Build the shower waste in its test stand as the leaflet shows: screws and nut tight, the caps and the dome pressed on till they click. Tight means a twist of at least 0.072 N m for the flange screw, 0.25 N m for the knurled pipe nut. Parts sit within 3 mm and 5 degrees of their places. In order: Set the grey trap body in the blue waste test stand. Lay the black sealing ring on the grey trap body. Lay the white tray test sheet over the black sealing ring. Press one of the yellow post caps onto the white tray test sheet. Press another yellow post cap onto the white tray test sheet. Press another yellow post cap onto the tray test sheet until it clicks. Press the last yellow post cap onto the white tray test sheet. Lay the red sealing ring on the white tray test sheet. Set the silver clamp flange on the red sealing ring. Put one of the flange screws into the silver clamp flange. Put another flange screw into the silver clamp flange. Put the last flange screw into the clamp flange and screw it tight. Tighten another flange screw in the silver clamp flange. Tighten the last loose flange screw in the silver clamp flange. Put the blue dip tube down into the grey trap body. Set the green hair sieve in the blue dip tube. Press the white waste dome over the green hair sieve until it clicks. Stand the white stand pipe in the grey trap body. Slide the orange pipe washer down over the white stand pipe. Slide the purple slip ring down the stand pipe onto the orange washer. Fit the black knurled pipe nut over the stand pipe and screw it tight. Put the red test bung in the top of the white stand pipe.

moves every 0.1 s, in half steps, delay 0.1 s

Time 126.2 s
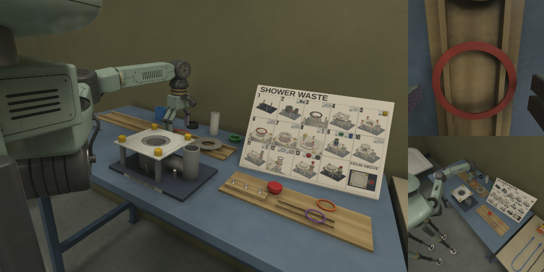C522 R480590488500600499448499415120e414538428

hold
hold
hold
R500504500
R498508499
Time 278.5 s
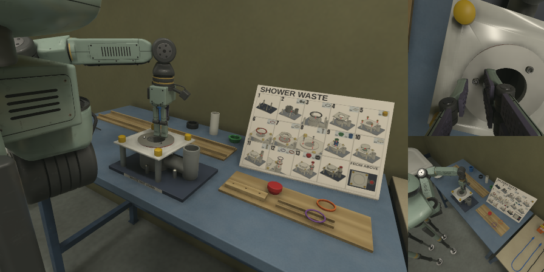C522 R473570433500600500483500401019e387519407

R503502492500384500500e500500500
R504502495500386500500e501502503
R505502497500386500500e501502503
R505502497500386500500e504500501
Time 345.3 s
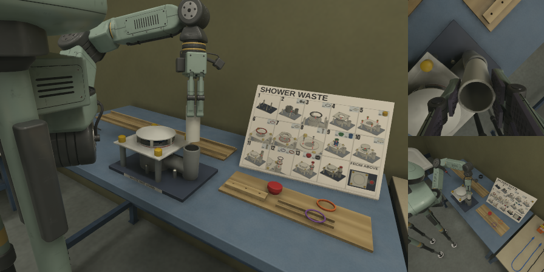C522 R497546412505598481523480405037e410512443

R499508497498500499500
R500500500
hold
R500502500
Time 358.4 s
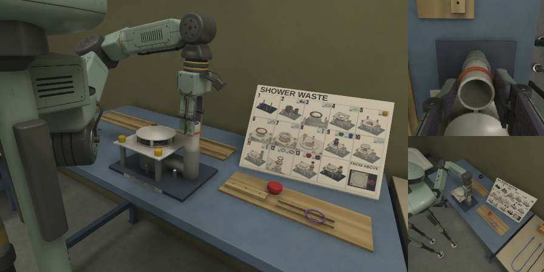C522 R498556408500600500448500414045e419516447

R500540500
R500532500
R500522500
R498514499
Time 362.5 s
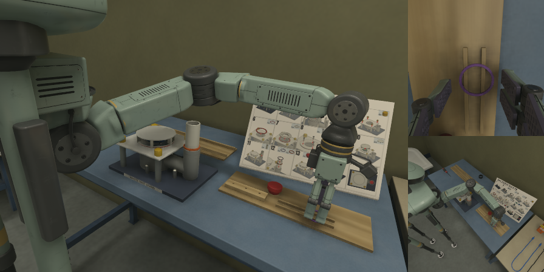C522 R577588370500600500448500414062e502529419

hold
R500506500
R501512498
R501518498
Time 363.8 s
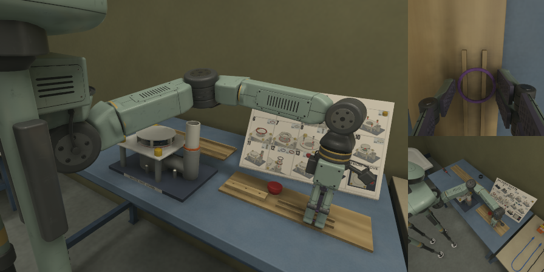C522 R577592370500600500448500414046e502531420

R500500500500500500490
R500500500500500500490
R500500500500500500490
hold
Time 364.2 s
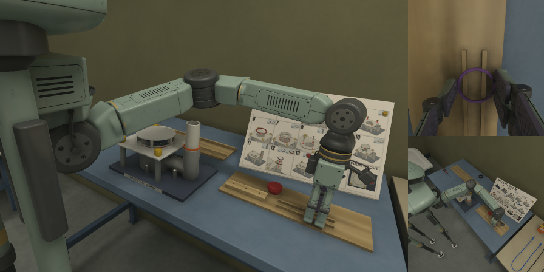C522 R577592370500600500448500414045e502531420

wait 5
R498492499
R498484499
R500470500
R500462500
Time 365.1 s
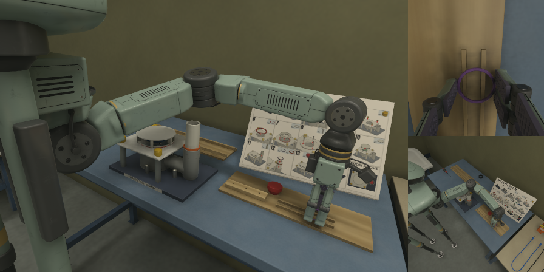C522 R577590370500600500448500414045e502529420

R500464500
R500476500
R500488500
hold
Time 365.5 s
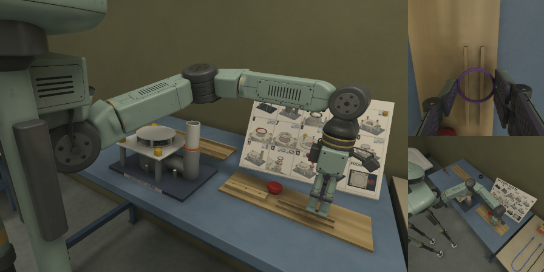C522 R577584370500600500448500415045e501527419

hold
hold
B500502500
B500508500
R500498500 B500517500
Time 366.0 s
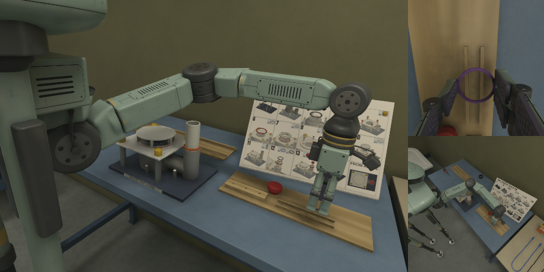C522 R577583370500600500448500414045e501527419

B500526500
B500532500
B500536500
B500538500
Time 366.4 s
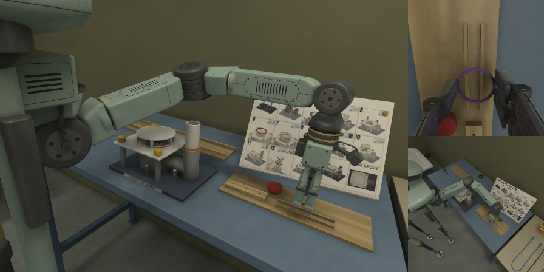C522 R567583376500600500448500414045e490527426

B500537500
B500535500
B500529500
B501522500
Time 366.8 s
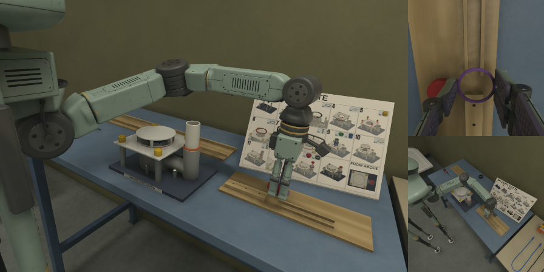C522 R556583383500600500448500414045e480527432

B501513500
hold
hold
hold
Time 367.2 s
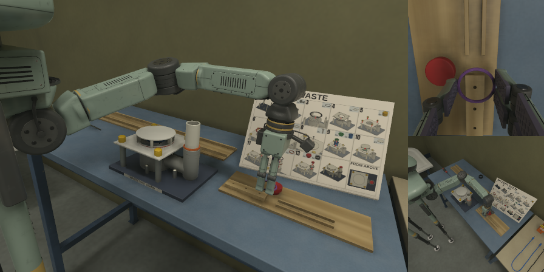C522 R550583386500600500448500414045e475527435

hold
hold
hold
R498484499
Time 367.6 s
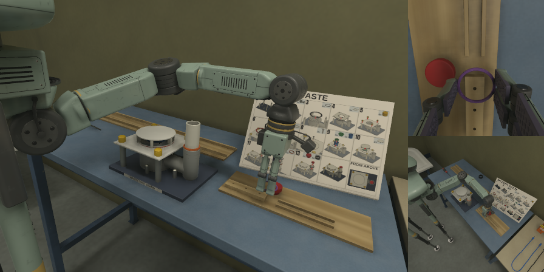C522 R551583386500600500448500414045e475527435

R493464502498498499500
R473438510499496497500
R451420520497492495500
R427408530496488492500
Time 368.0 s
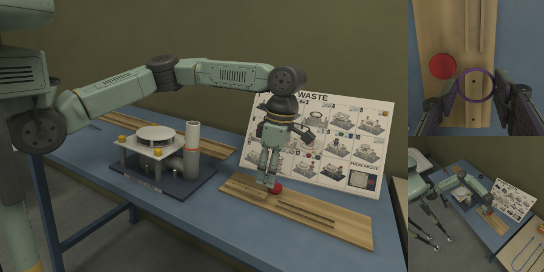C522 R548576387501600499449500414045e473523436

R410410536494486492500e419478566
R400416541494486492500e412490570
R397420544495484490500e401486564
R392424546495484490500
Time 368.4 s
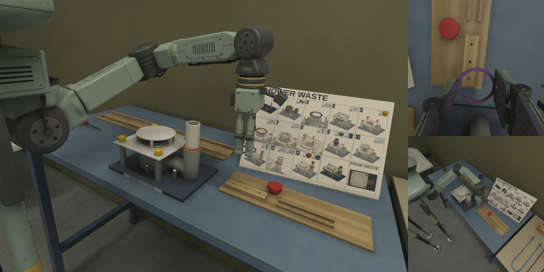C522 R531558394508600497457501410045e456517449

R393432544494484492500
R393442544494486492500
R399458542496490494500
R419488534499492497500
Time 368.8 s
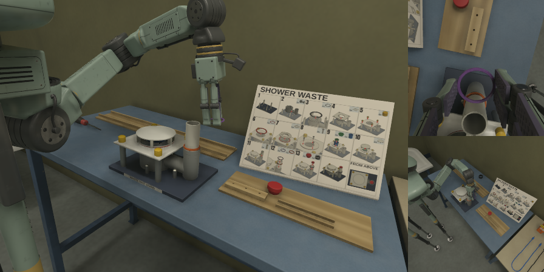C522 R509544403518598495468501405045e432513460

R444516523498494499500
R473532512
R490530505
R498518499
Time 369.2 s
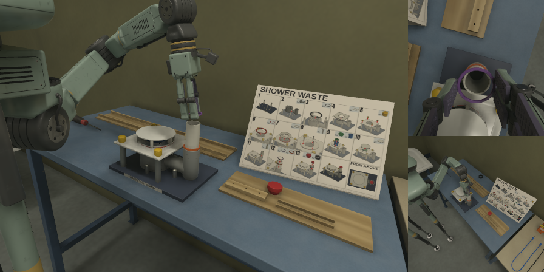C522 R497544408520598494472500404045e419517465

hold
hold
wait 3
R500502500
hold
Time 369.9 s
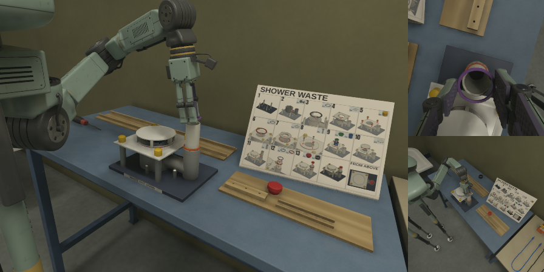C522 R496547408520598494472500404045e418518465

hold
hold
R500504500
R500508500
R501508498
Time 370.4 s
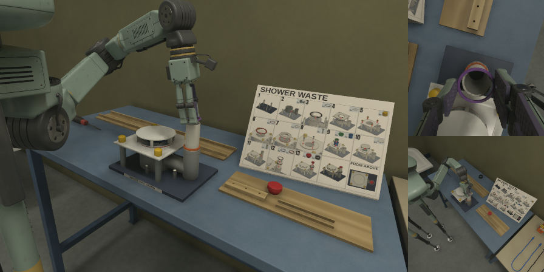C522 R496547408519598494472500404045e418518465

R503504499
R505502497
R507502498
R507502498502500507500
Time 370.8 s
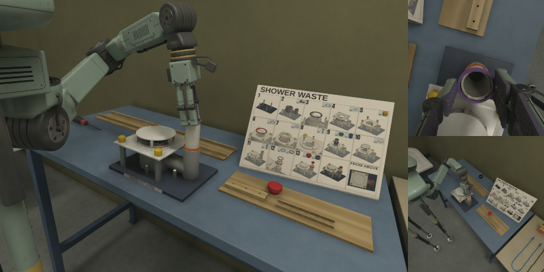C522 R497548408519598494472500404045e419518465

R506504500504500514500
R504504499507500517500
R503506499507500517500
R501508498507500517500
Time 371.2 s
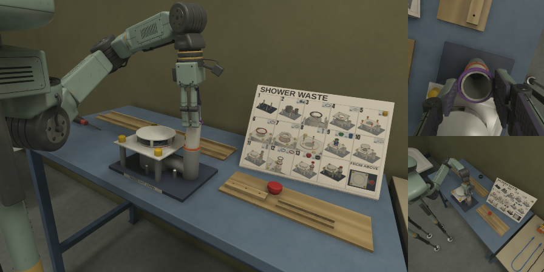C522 R498549407510599497472500404045e423515463

R500508500505500516500
R500506500503500511500
hold
hold
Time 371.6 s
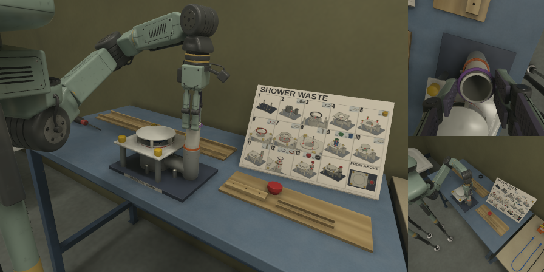C522 R498551407500600500472500404045e429513460

hold
R499506502
R499514504
R499528502
R500540500
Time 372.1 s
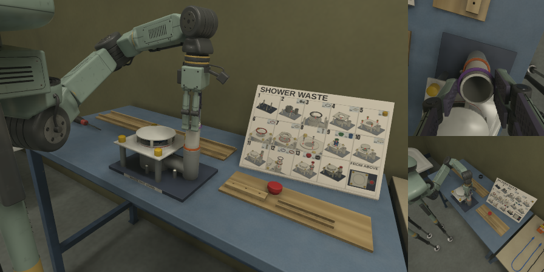C522 R498552408500600500472500404045e428513461

R498546499501500503500
R497546501
R500538500500500500500
R500528500
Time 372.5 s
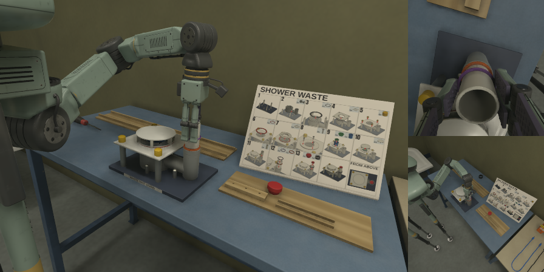C522 R498562408499600501472500404045e428517463

R500518500e502516507
R500512500
R500508500
hold
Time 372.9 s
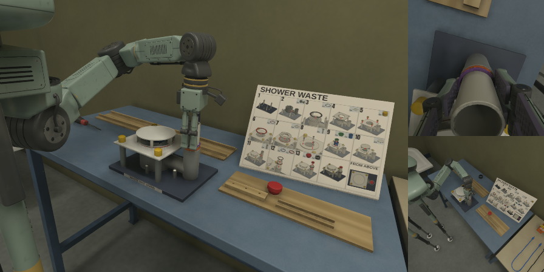C522 R498565408500600500472500404045e429519464

hold
R500500500500500500514
R500500500500500500512
hold
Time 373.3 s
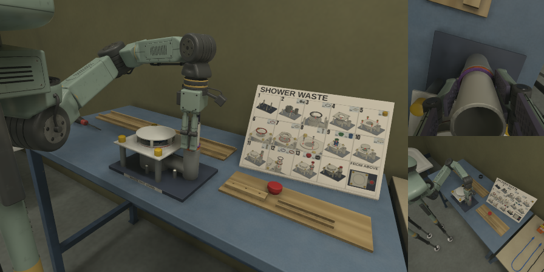C522 R498566408500600500472500404045e429520464

hold
hold
hold
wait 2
R500486500
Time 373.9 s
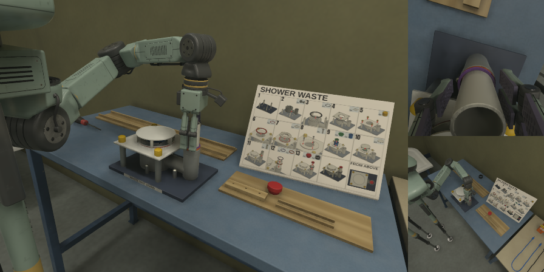C522 R498566408500600500472500404057e429520464

R500470500
R500444500
R500422500
R499414502
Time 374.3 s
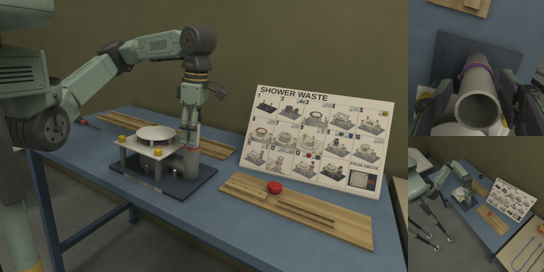C522 R498560408500600500472500404057e429517463

R499420508500500500516
R499440535
R499464567
R499492599
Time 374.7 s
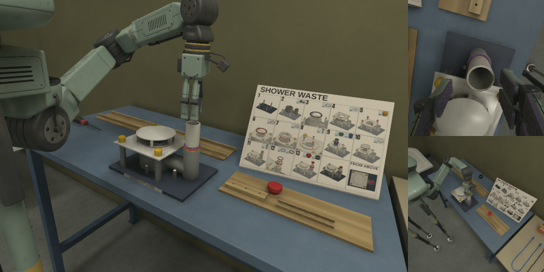C522 R498542412500600500472500404065e426511460

R496512619
R494528631
R495536629e451520515
R497540630e452514511
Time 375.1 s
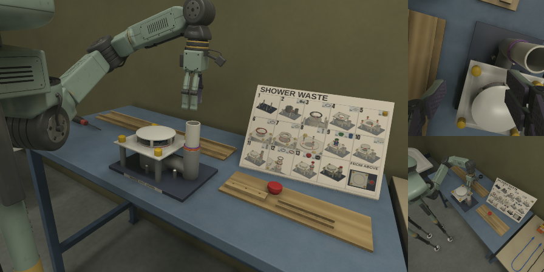C522 R497545437500600499472499404073e416518465

R496540632
R497544630
R497546630e477510505
R496544627e485500501
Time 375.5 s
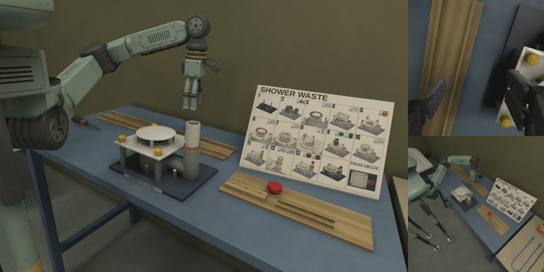C522 R496554463500600499471499404073e411522468

R493540628
R496544632
R500546626
R501550625
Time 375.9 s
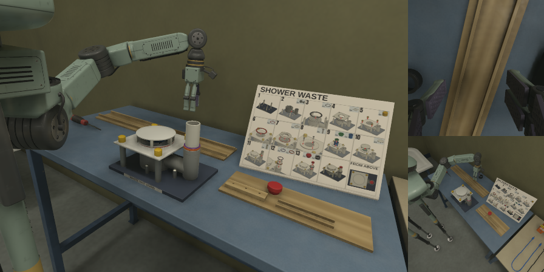C522 R495561487500600499472499404073e410525468

R499552624
R499560622
R499564609
R500566589
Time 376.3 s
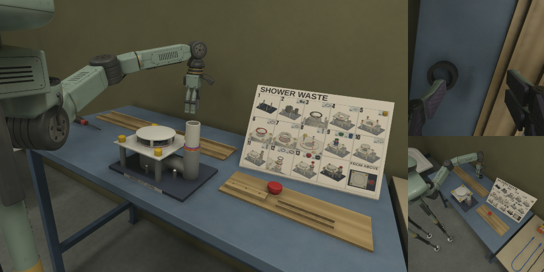C522 R495574515500600498472498404073e421533470

R500564563
R501550534
R501536515
R503518503
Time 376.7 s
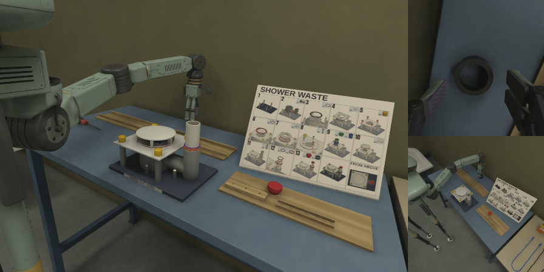C522 R494586527500600499472499404073e426538470

hold
hold
hold
R502506501
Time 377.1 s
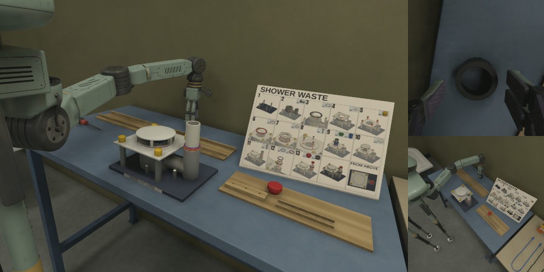C522 R494587527500600500472500404073e425539470

R502514501
R503522499
R501526498
R500522500
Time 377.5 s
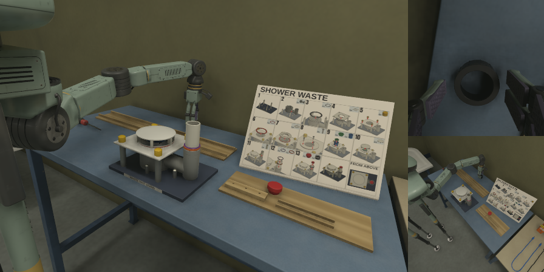C522 R495590527500600500472500404073e425540470

R500518500
hold
hold
hold
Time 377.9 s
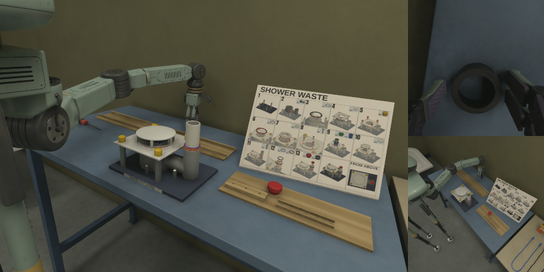C522 R495593527500600500472500404073e425542470

R500500500501500498460
R500500500501500498460
R500500500500500500460
R500500500500500500460
R500500500500500500460
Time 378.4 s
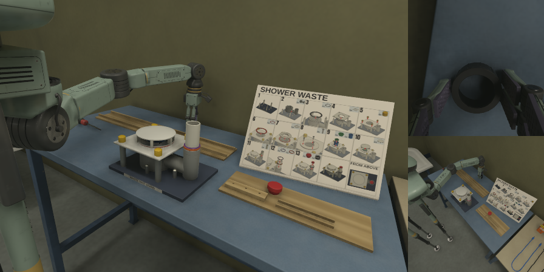C522 R495593527501600500472500404058e424542471

R500500500500500500490
R500500500500500500490
R500500500500500500490
hold
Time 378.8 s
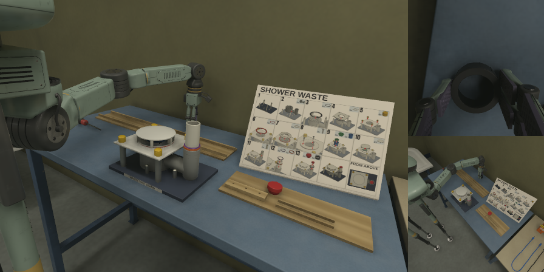C522 R495593527501600500472501404056e424542471

hold
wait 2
R500484500
R502466494500498500500
R501440471498496499500
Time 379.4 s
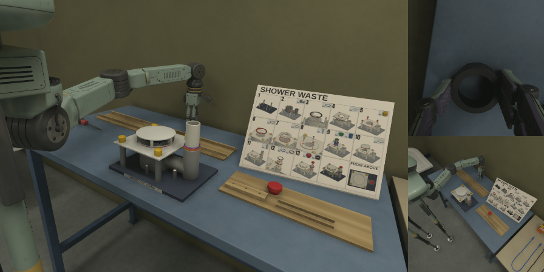C522 R495593527501600500472500404056e424541471

R502422442499494497500
R499416413499492496500
R500424392497490495500
R502434379497486495500
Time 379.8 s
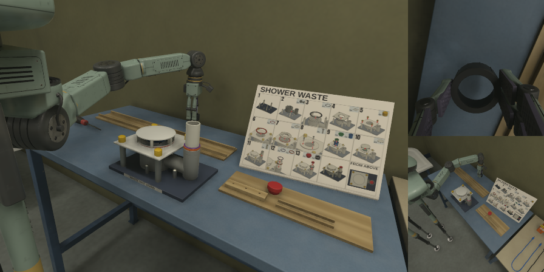C522 R495578516503600501476501403056e417534470

R502440372496486494500
R504446368496486494500
R503450370496484492500
R503452370496484492500
